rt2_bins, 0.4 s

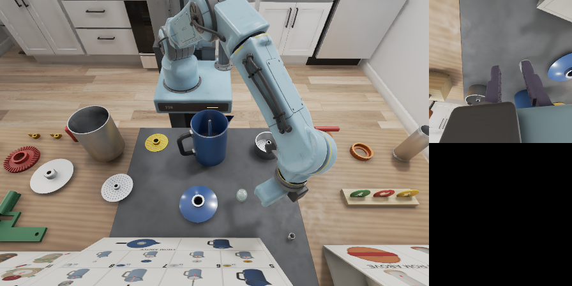R 617 305 108, 0 0 -100, 48 -88 0, 30. Camera 844 136 615, -61 1 -79, 0 100 1

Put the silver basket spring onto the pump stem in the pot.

0 168 159 102 128 128 128 150
